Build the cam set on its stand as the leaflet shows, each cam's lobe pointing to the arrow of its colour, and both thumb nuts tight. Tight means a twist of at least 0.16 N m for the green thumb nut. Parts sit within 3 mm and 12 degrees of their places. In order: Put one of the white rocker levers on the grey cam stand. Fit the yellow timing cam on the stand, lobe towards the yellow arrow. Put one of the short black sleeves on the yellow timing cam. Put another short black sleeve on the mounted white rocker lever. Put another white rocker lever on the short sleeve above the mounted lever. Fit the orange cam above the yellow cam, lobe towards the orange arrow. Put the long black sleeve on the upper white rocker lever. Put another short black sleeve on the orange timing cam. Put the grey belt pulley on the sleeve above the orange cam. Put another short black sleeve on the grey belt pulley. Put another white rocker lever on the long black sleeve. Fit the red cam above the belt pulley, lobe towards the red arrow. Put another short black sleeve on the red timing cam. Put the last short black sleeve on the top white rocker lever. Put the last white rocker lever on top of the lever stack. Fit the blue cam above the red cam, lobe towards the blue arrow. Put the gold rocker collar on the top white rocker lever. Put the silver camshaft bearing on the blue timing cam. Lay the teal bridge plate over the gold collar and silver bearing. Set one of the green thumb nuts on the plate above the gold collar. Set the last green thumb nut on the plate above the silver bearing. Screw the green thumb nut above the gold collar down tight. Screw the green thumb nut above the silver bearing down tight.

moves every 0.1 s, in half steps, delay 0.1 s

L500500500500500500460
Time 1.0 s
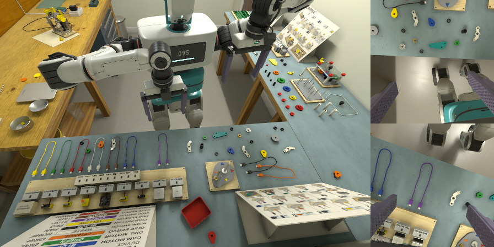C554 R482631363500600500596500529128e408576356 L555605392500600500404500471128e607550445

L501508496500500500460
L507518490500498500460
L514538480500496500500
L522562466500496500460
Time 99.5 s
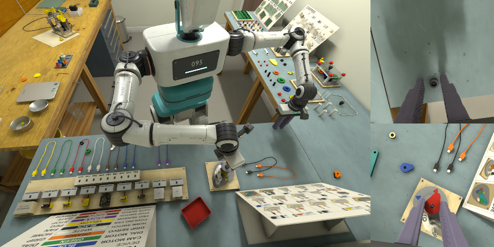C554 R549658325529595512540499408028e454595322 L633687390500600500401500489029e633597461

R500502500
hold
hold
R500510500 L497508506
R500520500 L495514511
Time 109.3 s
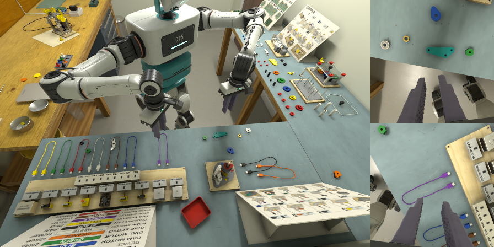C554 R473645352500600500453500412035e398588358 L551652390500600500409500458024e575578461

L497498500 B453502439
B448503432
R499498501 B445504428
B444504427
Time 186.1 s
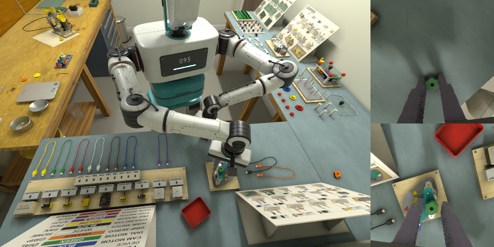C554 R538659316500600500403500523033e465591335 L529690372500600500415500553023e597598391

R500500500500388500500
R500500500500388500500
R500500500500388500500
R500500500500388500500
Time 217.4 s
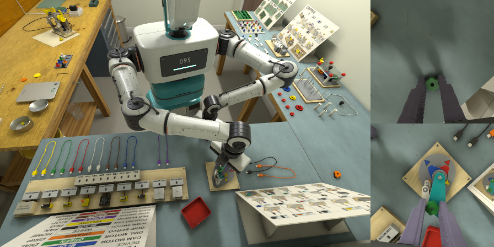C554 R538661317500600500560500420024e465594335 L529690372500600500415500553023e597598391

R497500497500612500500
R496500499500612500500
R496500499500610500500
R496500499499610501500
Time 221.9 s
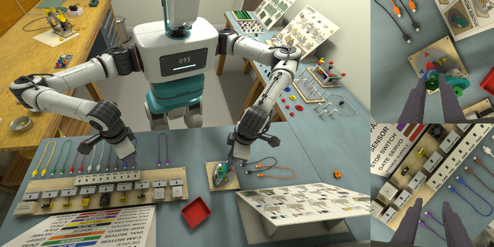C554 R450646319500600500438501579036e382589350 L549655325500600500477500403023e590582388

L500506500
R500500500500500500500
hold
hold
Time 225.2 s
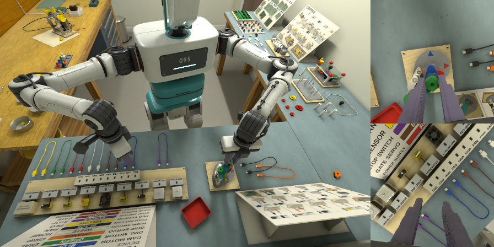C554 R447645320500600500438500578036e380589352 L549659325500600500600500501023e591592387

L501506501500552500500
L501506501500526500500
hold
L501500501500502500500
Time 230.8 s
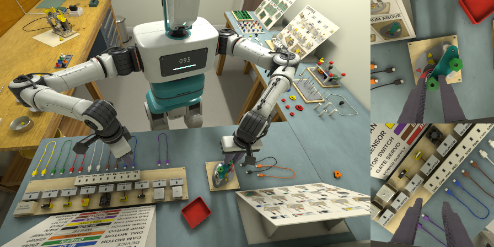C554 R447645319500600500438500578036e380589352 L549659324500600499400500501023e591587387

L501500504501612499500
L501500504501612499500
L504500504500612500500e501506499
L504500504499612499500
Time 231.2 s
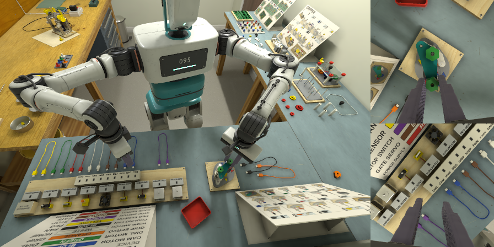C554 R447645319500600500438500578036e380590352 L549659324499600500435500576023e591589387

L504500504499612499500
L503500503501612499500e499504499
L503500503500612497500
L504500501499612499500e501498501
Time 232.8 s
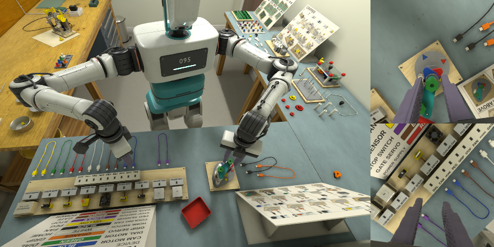C554 R447645319500600500438500578036e380590351 L549659325500600500595500468033e592592387

hold
L500500500500466500500
L500500500500430500500e497494497
L500500500500408500500
L500498500500396500500
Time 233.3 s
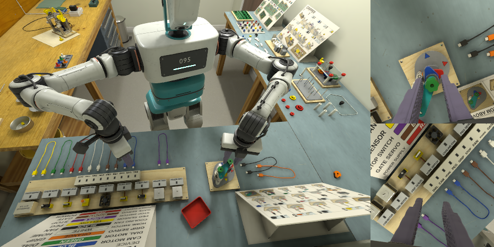C554 R447645319500600499438500578036e380590351 L549659325500600500600500494033e591592387

L500500500500390500500e499494499
L501500499500388500500
L500500500500388500500e500490503
L500500500500388500500
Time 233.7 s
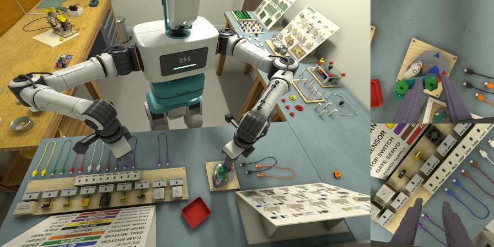C554 R447645320500600500438500578036e380589352 L549659325500600500572500569033e591591387

L500498500500388500500
L500498500500388500500e499494499
L500502500500388500500
L499500499500388500500e499490501
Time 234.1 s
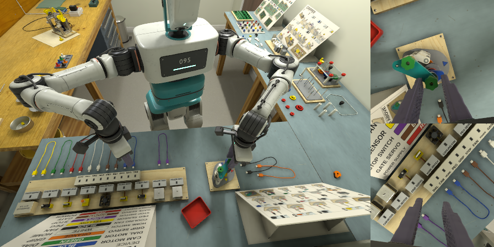C554 R447645319500600499438500578036e380590351 L549659325500600500494500600033e591590387

L499502501501388501500
L500500500500388500500
L501500501500388500500e499494499
L500500500500388500500
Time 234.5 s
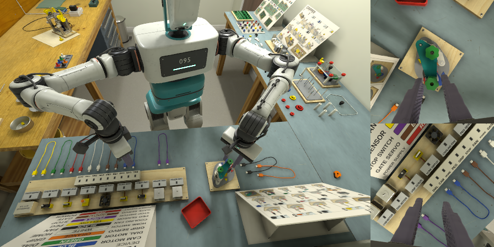C554 R447645320500600500438500578036e380590351 L549659325500600500420500560033e591589387

L500500500500388500500e497488500
L500500500501388501500
L500498500500388500500
L500500500500388500500e499490501
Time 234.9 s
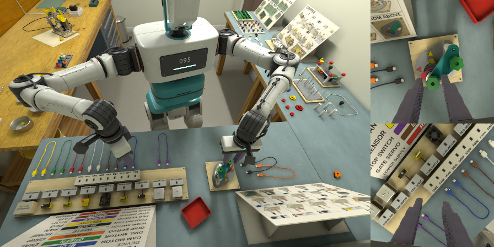C554 R447645320500600500438500578036e380590351 L549659325500600500402500479033e591586387

L500500500500388500500
L500500500500388500500
L500500500500388500500e497490500
L500500500499388501500
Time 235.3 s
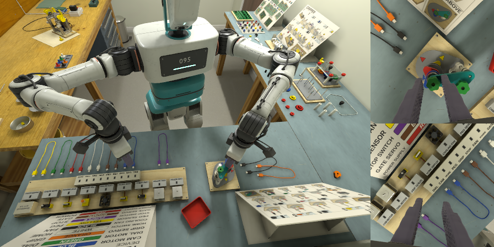C554 R447645320500600499438500578036e380590351 L549659325500600500453500412033e590585387

L500500500499388501500e499486501
L500500500500394500466
L499498499500420500500
L499500501500450500500
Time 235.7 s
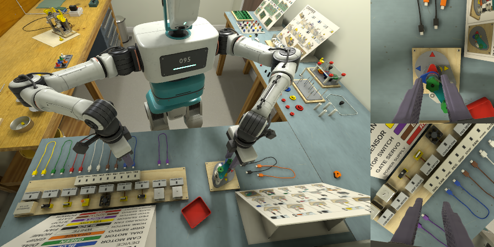C554 R447645320500600500438500578036e380589352 L549659325500600500534500406033e590582387

L501500501500476500500
hold
hold
L500500500500500500500
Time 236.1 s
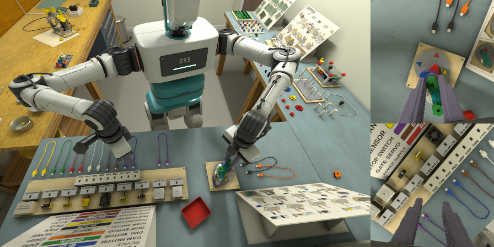C554 R447645319500600500438500578036e380589352 L549659325500600500555500417023e590582387

hold
hold
L501500501500534500500
L501500501500570500500e501502501
L501500501500592500500
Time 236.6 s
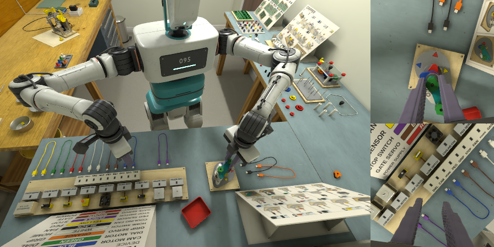C554 R447645319500600500438500578036e380589352 L549659325500600500539500408023e590582387

L500500503499604499500
L500500503500610500500e503508500
L500500503501614499500
L500500503501614499500
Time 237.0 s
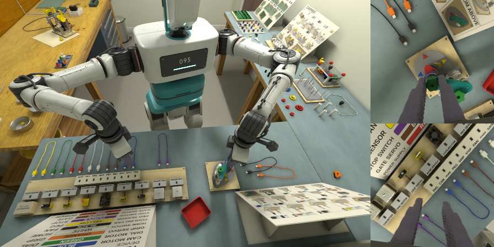C554 R447645319500600500438500578036e380590351 L549659324500600499462499408023e590584388

L500500503501612499500e500510497
L500500503500612500500
L501500504500612500500e503506500
L501500504501612499500
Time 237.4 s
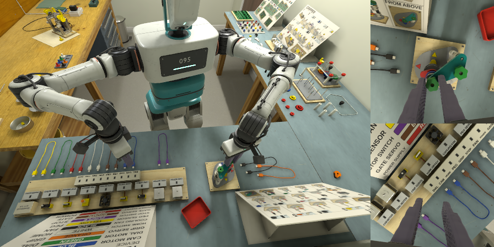C554 R447645319500600500438500578036e380589351 L549659324500600499405499469023e591587387

L501500504501612499500
L501500504501612499500e500504500
L501500504501612499500
L503500506501612499500
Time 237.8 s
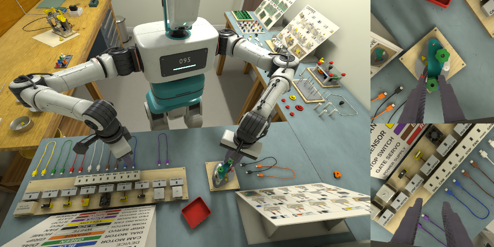C554 R447646319500600500438500578036e380590352 L549659324499600500414500552023e591588387

L504500504501614499500e501504501
L504500504500614497500
L504500504499612499500
L503500503500612500500e503500503
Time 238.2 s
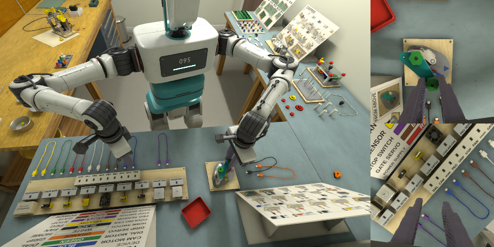C554 R447645319500600500438500578036e380590352 L549659324499600500484500599023e591590387

L504500501501612499500
L504500501500612497500
L504500501499612499500
L504500501500612500500e503500503
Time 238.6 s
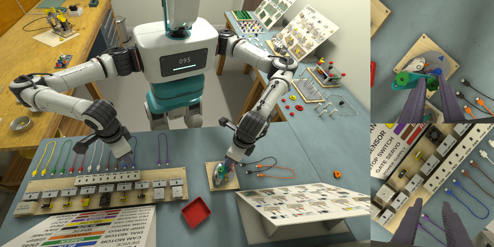C554 R447645319500600500438500578036e380590351 L549659325500600500564500576023e591591387

L504500501500612500500
L503500500499612499500
L503500500500606500510e503500503
L503500500500580500500
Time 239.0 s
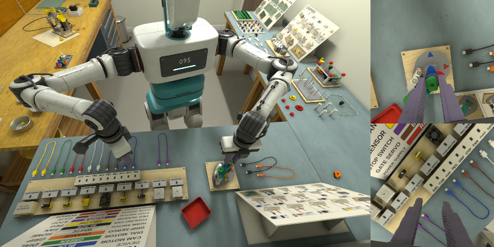C554 R447645319500600499438500578036e380590352 L549659325500600500600500501022e591592387

L503500500500550500500
L501500501500524500500
L499500499
L499500499
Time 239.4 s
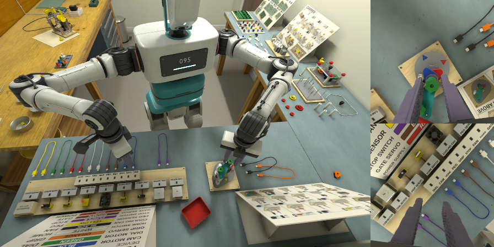C554 R448645320500600500438500578036e380590351 L549659325500600500595500469032e591592387

L500500500500500500500
L500500500
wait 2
L500500500500466500500
L500500500500430500500
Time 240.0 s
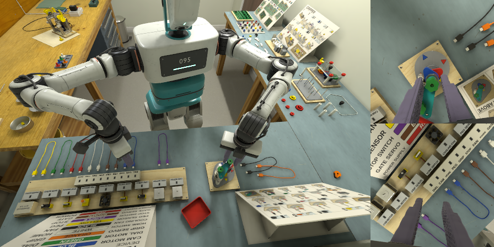C554 R447645320500600500438500578036e380590351 L549659325500600500596500472032e591592387

L500500500500408500500e500496500
L500500500500396500500
L500500500500390500500e500494500
L500500500500388500500
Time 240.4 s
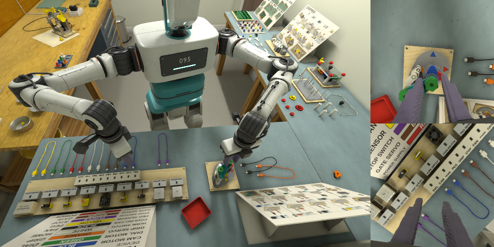C554 R447645320500600500438500578036e380589352 L549659325500600500590500543032e591592387

L500500500500388500500
L500500500500388500500e500490503
L500500500500388500500
L500500500500388500500
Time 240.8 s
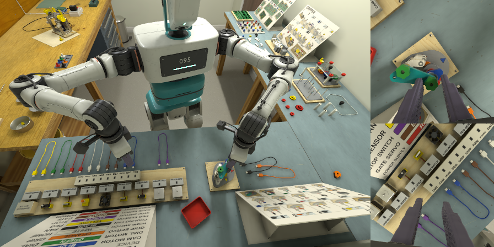C554 R447646320500600500438500578036e380590352 L549659325500600500526500597032e591590387

L500500500501388499500
L500500500501388499500e499490501
L500500500500388500500
L500500500500388500500
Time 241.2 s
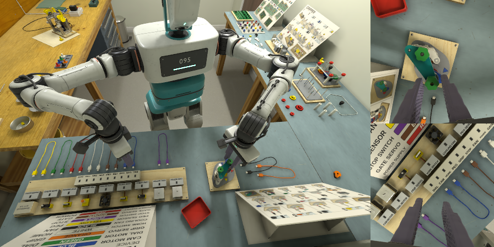C554 R447645319500600500438500578036e380590351 L549659325500600500443500582032e591589387

L500502500500388500500e499490501
L500500500500388500500
L499498501500388500500
L500498500500388500500
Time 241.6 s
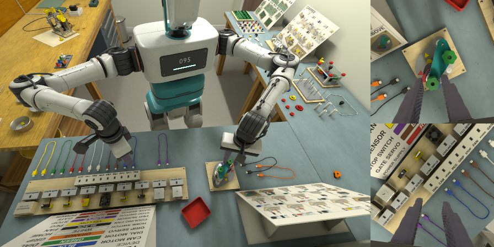C554 R447645320500600500438500578036e380590351 L549659325500600500401500511032e591587387

L500500500500390500500e499490501
L500500500499388501500
L500500500500388500500e499490501
L500500500500388500500
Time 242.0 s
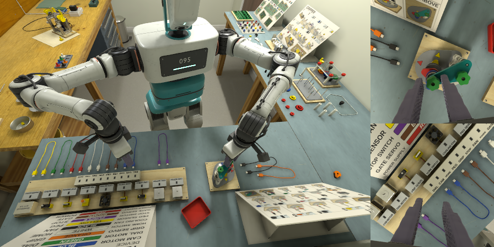C554 R447645320500600500438500578036e380590351 L549659325500600500427500432032e591586387

L500500500500388500500e497490500
L500500500499388501500
L500500500499388501500e499488501
L500500500500394500467
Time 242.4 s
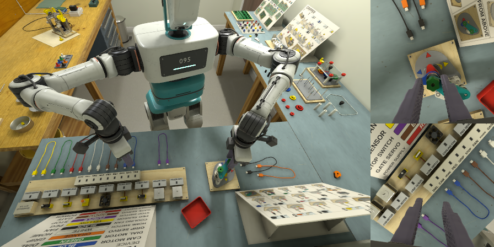C554 R447645320500600499438500578036e380590351 L549659325500600500504500400032e590584387

L499498499500420500500
L500500500500450500500
L501502501500476500500
hold
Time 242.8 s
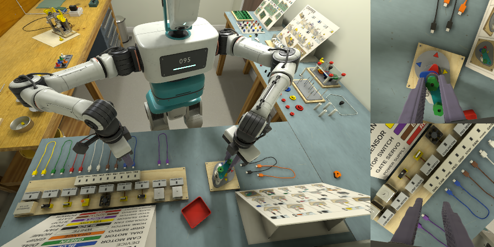C554 R447645319500600500438500578036e380590351 L549659325500600500554500416023e589582387

hold
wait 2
L501502501500534500500
L501502501500568500500e501500501
L501502501500592500500
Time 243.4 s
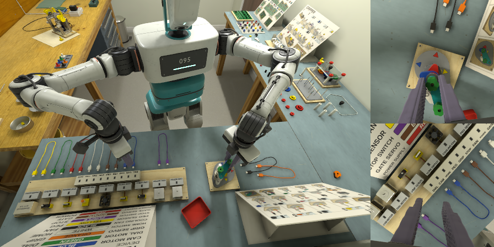C554 R447645319500600500438500578036e380590352 L549659325500600499546499411023e590583387

L501502501500606500500
L500502503500612500500
L500502503500614500500e503506500
L500502503501614499500
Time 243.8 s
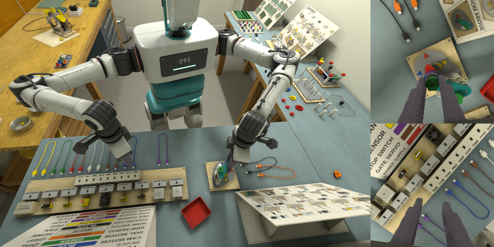C554 R447645319500600500438500578036e380590351 L549659324500600499472499404023e590585387

L500502503501612499500
L500502503500612500500
L501502504500614500500e503506500
L501502504501614499500
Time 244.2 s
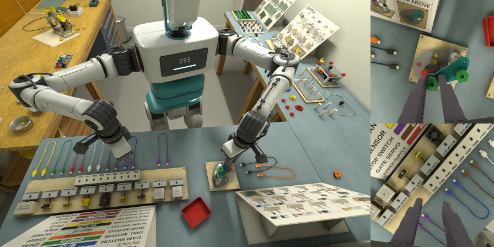C554 R447645319500600500438500578036e380590351 L549659324500600499409499458023e591587387

L501502504501614499500
L501502504501614499500e501504501
L501502504501612499500
L503502503501612499500
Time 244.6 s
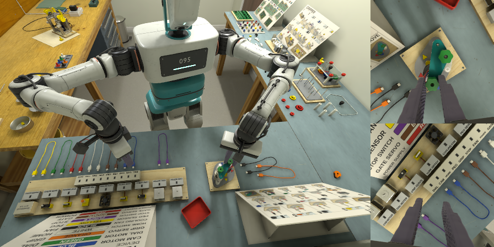C554 R447646319500600500438500578036e380590352 L549659324499600499409500542023e591588387

L503502503501614499500e500506500
L503502503499614499500
L503502503499614499500
L503502503501614499500e499504499
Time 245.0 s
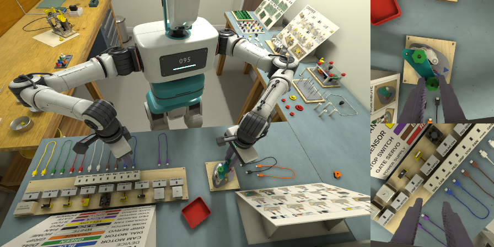C554 R447645319500600500438500578036e380590352 L549659324499600500473500596023e591590387

L503502503501612499500
L503502503499612499500
L503502503500614500500e501500501
L503502503500614500500
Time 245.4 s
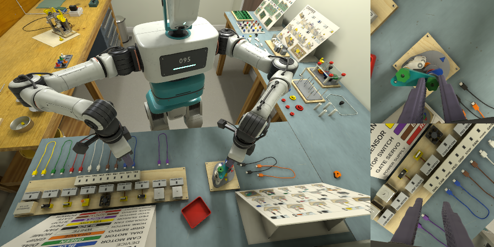C554 R447645319500600500438500578036e380589352 L549659325500600500555500583023e591591387

L503502503500612500500
L501502501500612500500
L501502501500608500510e501500501
L501502501500582500500
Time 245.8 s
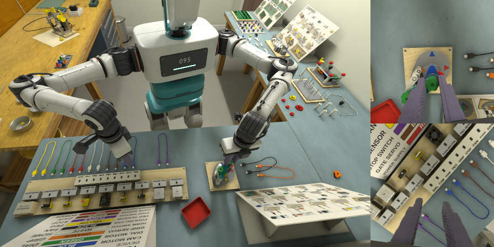C554 R447645319500600500438500578036e380590352 L549659325500600500599500513023e591592387

L501502501500552500500
L501502501500526500500
hold
hold
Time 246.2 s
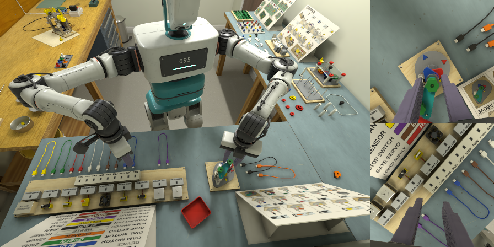C554 R447645319500600499438500578036e380590351 L549660325500600500595500469033e592592387

hold
hold
L500498500500468500500
L500498500500432500500
L500500500500408500500e499496499
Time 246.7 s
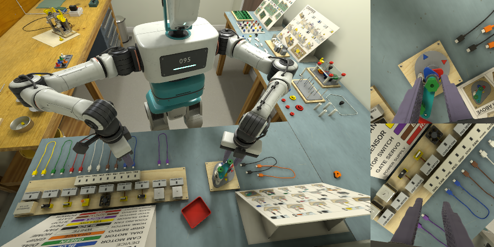C554 R447645320500600500438500578036e380590351 L549659325500600500598500478033e592592387

L500502500500394500500
L500500500500390500500e499494499
L500500500500388500500
L500500500500388500500e499494499
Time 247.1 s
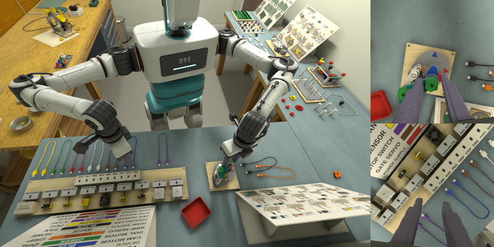C554 R447645319500600500438500578036e380589352 L549660325500600500585500552033e592592387

L500500500500388500500
L500500500500388500500e499490501
L500500500501388501500
L500498500501388501500
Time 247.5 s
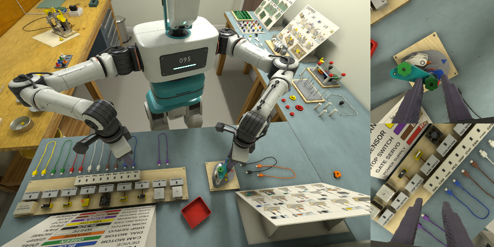C554 R447646320500600500438500578036e380590352 L549660325500600499515501599033e591590387

L500498500500388500500
L500502500501390499500e497490500
L500502500500390500500
L500500500500388500500
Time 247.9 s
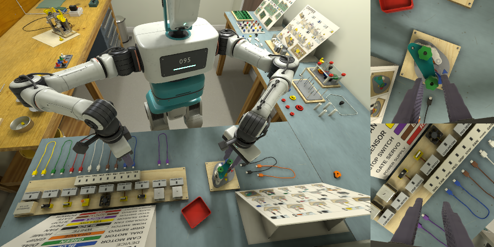C554 R448645319500600499438500578036e380590351 L549660325500600500435500576033e591589387

L500500500500388500500e499490501
L500500500500388500500
L500500500500388500500
L500500500501388501500e499490501
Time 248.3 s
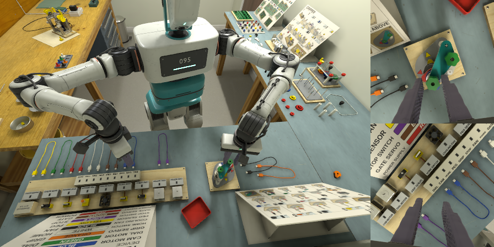C554 R447645320500600500438500578036e380590351 L549659325500600499400500501033e591587387

L500500500501388501500
L500500500500388500500
L500500500500388500500
L500500500500388500500e499490501
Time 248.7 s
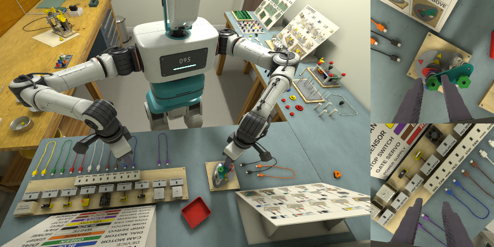C554 R447645319500600499438500578036e380590351 L549660325500600500434500424033e590586387

L500500500500388500500
L500498500500390500500e497488500
L500500500500394500467
L500500500499420499500
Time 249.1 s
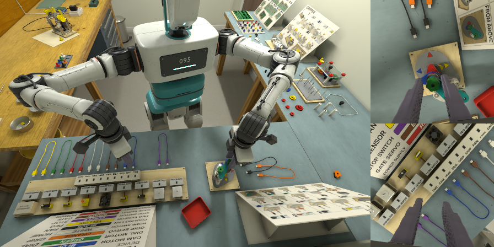C554 R447645320500600500438500578036e380589352 L549659325500600500514500401033e590584387

L500500500500450500500
L500500500500476500500
L499500501500492500500
hold
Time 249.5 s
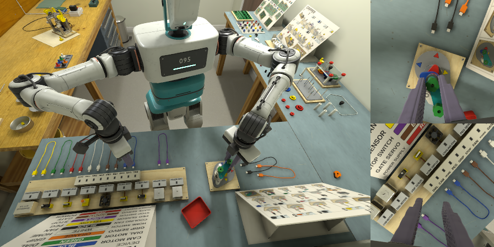C554 R447645320500600500438500578036e380589352 L549659325500600500554500416023e590583387

hold
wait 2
L500500500500534500500e499494501
L500500500500570500500
L499500501500592500500
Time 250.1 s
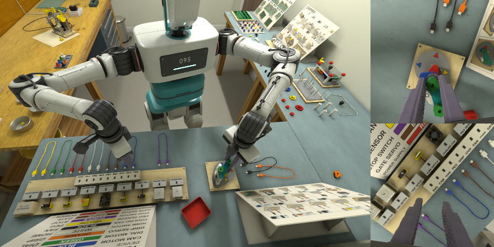C554 R447645319500600500438500578036e380590352 L549659325500600500546500411023e590582387

L499500501500604500500
L499500501500610500500e503508500
L499500501500612500500
L499500504500612500500
